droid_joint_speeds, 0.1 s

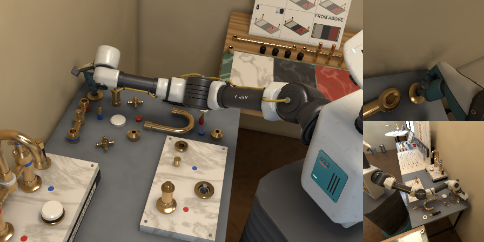R joints 38 57 51 16 -71 54, 405 -793 25, 0 -2 -100, 13 -99 2, 1, tips 15 34 124, 16 57 125, 6 43 74, -9 40 66, -21 39 59. Torso joints 239. Base. Camera 701 304 938, -39 -62 -69, -88 46 8

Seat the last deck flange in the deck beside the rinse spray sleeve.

[-0.15, 0.06, 0.15, 0.06, -0.02, 0.09, 0.87, 0.000, 0.000, 0.000, 0.000, 0.000, 0.000, 0.000, 0.000, 0.000, 0.000, 0.000, 0.000, 0.000, 0.000, 0.000, 0.000, 0.000, 0.000, 0.00]
